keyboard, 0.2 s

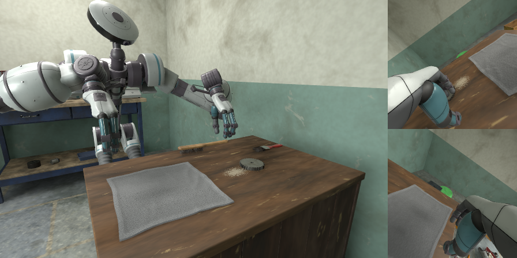R -258 211 619, 2 100 -3, 47 -3 -88, 53, tips 22 20 153, 30 93 155, 6 93 155. L 123 247 892, 2 100 -2, -47 3 88, 53, tips 22 -20 153, 30 -93 155, 6 -93 155. Camera 369, 0 25 97, 100 0 0

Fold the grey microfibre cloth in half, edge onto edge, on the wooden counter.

R> a4 f21 w14 e1 x7 thumb 0 -1 0 L> a37 f10 s22 x7 thumb 0 1 0
